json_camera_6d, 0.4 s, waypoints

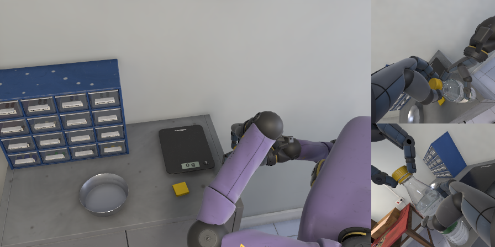R 147 149 1125, -55 68 -48, -83 -39 41, 51, tips 16 8 106, 26 75 106, 7 75 106. L 152 74 1062, -20 75 63, 21 66 -72, 24, tips 17 -19 105, 26 -58 106, 7 -58 106. Camera 997, 2 -73 -68
{"right": {"position": [0.147, 0.149, 1.125], "rotation": [-0.089, -0.623, -0.777, -0.828, -0.387, 0.405], "gripper": 0.051, "thumb": [0.016, 0.008, 0.106], "index": [0.026, 0.075, 0.106], "middle": [0.007, 0.075, 0.106]}, "left": {"position": [0.152, 0.074, 1.062], "rotation": [0.959, 0.011, 0.284, 0.206, 0.661, -0.721], "gripper": 0.024, "thumb": [0.017, -0.019, 0.105], "index": [0.026, -0.058, 0.106], "middle": [0.007, -0.058, 0.106]}}

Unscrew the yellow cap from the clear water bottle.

{"right": {"position": [0.147, 0.148, 1.124], "rotation": [-0.091, -0.624, -0.776, -0.828, -0.386, 0.407], "gripper": 0.036, "thumb": [0.022, 0.057, 0.086], "index": [0.026, 0.038, 0.093], "middle": [0.007, 0.053, 0.102]}, "left": {"position": [0.153, 0.073, 1.062], "rotation": [0.958, 0.006, 0.286, 0.210, 0.665, -0.717], "gripper": 0.007, "thumb": [0.024, -0.066, 0.079], "index": [0.026, -0.025, 0.086], "middle": [0.007, -0.038, 0.098]}}
